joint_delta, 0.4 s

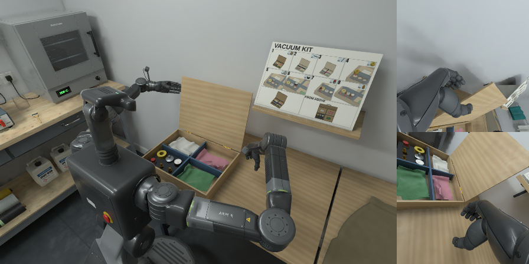R joints 87 74 -70 101 105 -69 -25, 470 -331 188, 0 0 -100, 64 77 0, 58, tips 15 10 125, 21 83 125, 4 83 125, -12 83 122, -28 86 110. L joints 83 43 -55 45 137 -61 31, 683 279 322, 0 -100 -1, -96 0 26, 52, tips 15 -13 124, 21 -80 125, 4 -81 125, -12 -81 122, -28 -83 109. Torso joints 247. Base. Camera -216 -576 903, 63 49 -60, 58 -81 -6

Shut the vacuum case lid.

R501500500500500499500500i500500500m500500500r500500500l500499500 L500505483529509526509501t500500500i500500500m500500500r500500500l500499500 B500500500
